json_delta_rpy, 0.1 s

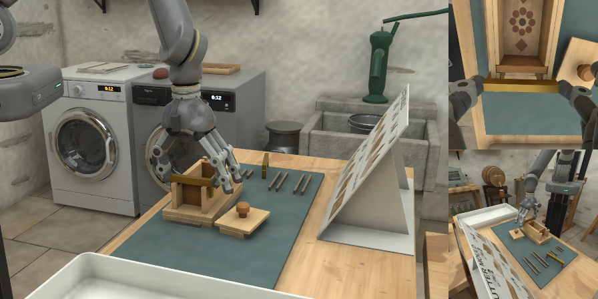R 494 -71 113, 4 0 -100, 94 -34 3, 94, tips 0 -62 176, 30 95 176, 0 55 178, -30 95 176. Base. Camera 570 -1037 502, 0 95 -32, 100 0 -1

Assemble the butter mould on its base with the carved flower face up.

{"arm": {"position": {"x": -0.3, "y": -1.0, "z": -2.9}, "grip": 0.52}}
